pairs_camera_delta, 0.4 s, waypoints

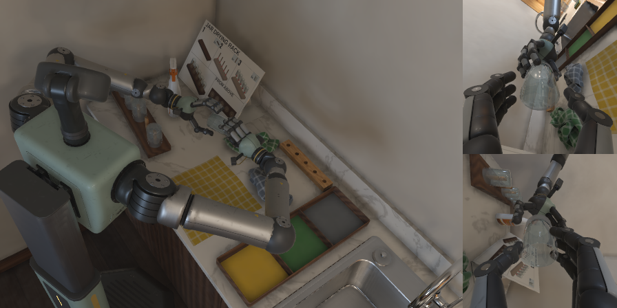R -15 -92 1621, -70 -60 37, -1 -52 -85, 51, tips 0 -36 145, 23 24 147, 0 33 147, -23 24 147. L -65 -122 1643, 88 43 -17, -32 83 45, 80, tips 0 50 145, 23 -47 147, 0 -48 146, -23 -48 146. Base. Camera 2320, 8 -64 -76

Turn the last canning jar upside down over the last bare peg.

R: position x=+0 y=+0 z=+0 rotation rx=+0.0 ry=+0.0 rz=+0.0 grip=-15 thumb thumb_x=+0 thumb_y=+14 thumb_z=-3 index index_x=+0 index_y=-6 index_z=-1 middle middle_x=+0 middle_y=-7 middle_z=-1 ring ring_x=+0 ring_y=-7 ring_z=-2 | L: position x=+0 y=+0 z=+0 grip=-11 thumb thumb_x=+0 thumb_y=-5 thumb_z=+0 index index_x=+0 index_y=+5 index_z=+0 middle middle_x=+0 middle_y=+7 middle_z=+0 ring ring_x=+0 ring_y=+6 ring_z=+0 | base forward=+0 left=+0 turn_left=+0.0
